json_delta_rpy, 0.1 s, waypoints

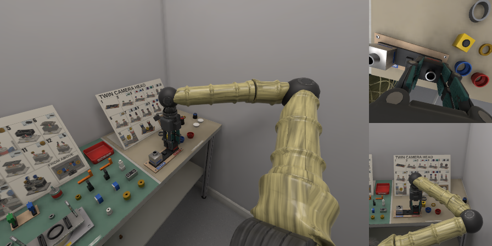R 569 -377 56, 0 -1 -100, 19 -98 1, 42. Base. Head -41 31. Camera 116 -60 492, 64 -57 -51, -66 -75 0

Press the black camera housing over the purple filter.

{"arm": {"position": {"x": 0.0, "y": -0.4, "z": -12.3}, "rotation": {"roll": 0.0, "pitch": 0.2, "yaw": 0.0}, "grip": 0.26}, "base": {"forward": 0.1, "left": 0.0, "turn_left": 0.0}, "head": {"pan": 0.1, "tilt": 0.0}}
